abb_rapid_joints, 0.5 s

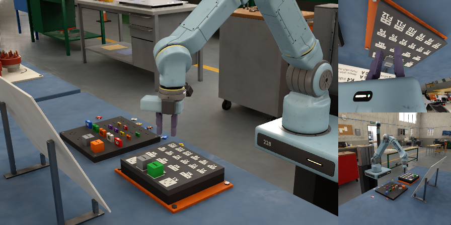R joints -2 33 -7 97 -9 55 -61, 592 -27 108, 4 0 -100, -62 78 -3, 26. Torso joints 510. Base. Camera 1204 792 537, -56 -75 -35, -80 60 -2
MoveAbsJ [-1.8,33.1,-6.9,97.5,-9.1,55.2,-60.6], vmax, fine, tool0;
g_MoveTo 25.9;
Set_torso [509.7];
Set_base [0.0,0.0,0.0];

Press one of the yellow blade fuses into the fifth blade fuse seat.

MoveAbsJ [-3.6,29.4,-16.2,111.0,0.9,44.1,-34.7], vmax, fine, tool0;
Set_base [0.0,0.2,0.0];
